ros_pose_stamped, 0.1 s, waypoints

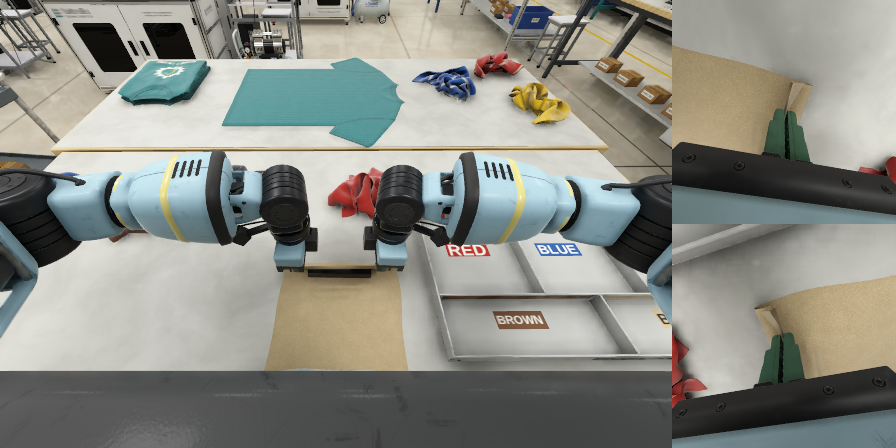R 438 -96 866, 0 1 -100, -100 2 0, 2. L 434 79 870, 0 1 -100, 100 -1 0, 2. Base. Head 0 52. Camera 161 0 1360, 62 0 -79, 0 -100 0
right_pose: {position: {x: 0.4376, y: -0.0961, z: 0.8664}, orientation: {x: -0.699, y: 0.715, z: 0.002, w: 0.002}}
right_gripper: {position: 0.0020}
left_pose: {position: {x: 0.4339, y: 0.0791, z: 0.8704}, orientation: {x: -0.712, y: -0.702, z: -0.004, w: 0.001}}
left_gripper: {position: 0.0020}
base: {forward: 0.0000, left: 0.0000, turn_left: 0.000}
head: {pan: 0.000, tilt: 0.908}

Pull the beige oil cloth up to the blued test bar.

right_pose: {position: {x: 0.4296, y: -0.0961, z: 0.8584}, orientation: {x: -0.698, y: 0.716, z: 0.000, w: 0.001}}
right_gripper: {position: 0.0034}
left_pose: {position: {x: 0.4239, y: 0.0811, z: 0.8604}, orientation: {x: -0.716, y: -0.699, z: 0.001, w: 0.003}}
left_gripper: {position: 0.0040}
base: {forward: 0.0000, left: 0.0007, turn_left: 0.001}
head: {pan: -0.015, tilt: 0.897}
